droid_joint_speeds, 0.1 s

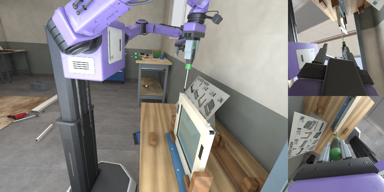R joints 119 25 81 94 -28 -111 -38, 467 -41 446, 1 1 -100, -62 -78 -1, 30. L joints 143 66 33 101 12 -85 92, 461 221 439, -12 -85 -52, 89 -32 33, 55. Torso joints 835. Base. Camera 353 -678 496, -11 92 -37, 99 13 5

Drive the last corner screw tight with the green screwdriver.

[-0.07, 0.43, 0.12, 0.08, 0.08, -0.33, -0.65, 1.00, -0.01, -0.01, 0.00, 0.00, 0.00, 0.01, 0.00, 0.41, 0.001, 0.000, 0.000, 0.00]
